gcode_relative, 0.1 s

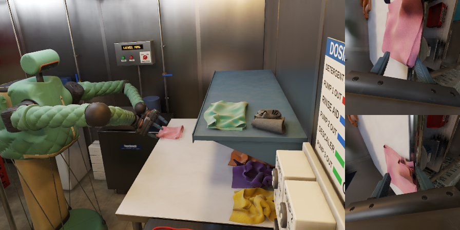R 699 210 927, 79 26 -56, -53 -17 -83, 60. L 691 334 924, 83 -17 -53, -52 11 -85, 60. Base. Camera 1306 -1334 1646, -29 89 -34, 96 28 -8

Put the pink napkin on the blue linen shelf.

T1 G91 G1 X-0.7 Y-0.5 Z0.8 A-0.2 B0.1 C0.0 S49.6
T2 G91 G1 X-1.1 Y0.5 Z0.8 A-0.2 B0.1 C0.0 S47.9
